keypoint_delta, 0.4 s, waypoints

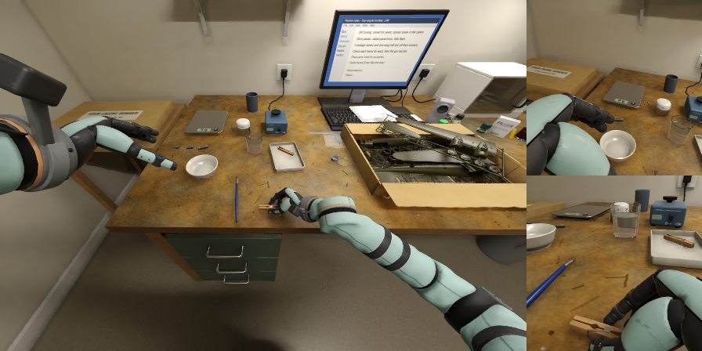R 24 440 296, -70 71 2, 3 0 100, 7, tips 14 25 105, 13 53 106, 5 36 63. L -163 167 222, 59 67 45, 62 -1 -79, 81, tips 13 10 103, 18 -89 104, 3 -89 105. Camera 451, 0 72 69, 100 0 0

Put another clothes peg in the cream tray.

R500492501501500507500500493t499506500i500492500m500500500 L500500500
